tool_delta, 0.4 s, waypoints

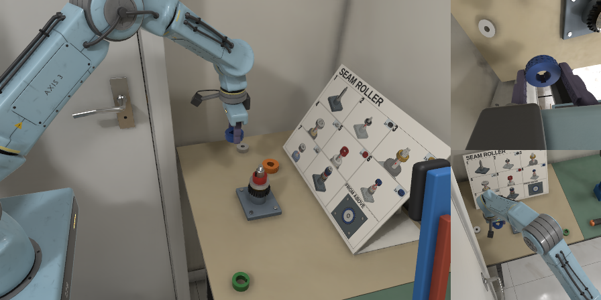R 19 525 808, 0 100 0, 21 0 -98, 48. Base. Camera 668, 0 60 80, 100 0 0

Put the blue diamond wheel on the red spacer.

R528603485499500497490 B500500500
